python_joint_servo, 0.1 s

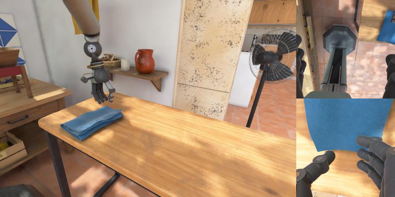R joints 94 51 -121 94 -69 -10 42, 514 -407 851, 2 -22 -97, -1 97 -22, 35, tips 0 -26 145, 23 25 147, 0 26 147, -23 25 147. L joints 151 -8 -122 76 -69 68 -101, 482 -63 1307, 0 0 -100, 0 -100 0, 126, tips 0 76 145, 23 -74 147, 0 -74 147, -23 -74 147. Torso joints 777. Camera 18 -933 1154, 79 47 -39, 52 -86 2
right.servo_j([1.636, 0.892, -2.117, 1.642, -1.212, -0.173, 0.739])
right.gripper.move(0.035)
right.move_thumb(0.000, -0.026, 0.145)
right.move_index(0.023, 0.025, 0.147)
right.move_middle(0.000, 0.026, 0.147)
right.move_ring(-0.023, 0.025, 0.147)
left.servo_j([2.628, -0.141, -2.125, 1.318, -1.204, 1.181, -1.769])
left.gripper.move(0.126)
left.move_thumb(0.000, 0.076, 0.145)
left.move_index(0.023, -0.074, 0.147)
left.move_middle(0.000, -0.074, 0.147)
left.move_ring(-0.023, -0.074, 0.147)
torso.move(0.777)

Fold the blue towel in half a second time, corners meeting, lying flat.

right.servo_j([1.668, 0.996, -2.124, 1.606, -1.139, -0.054, 0.638])
right.gripper.move(0.034)
right.move_thumb(0.000, -0.027, 0.145)
right.move_ring(-0.023, 0.025, 0.146)
left.servo_j([2.630, -0.144, -2.129, 1.314, -1.204, 1.186, -1.772])
torso.move(0.776)
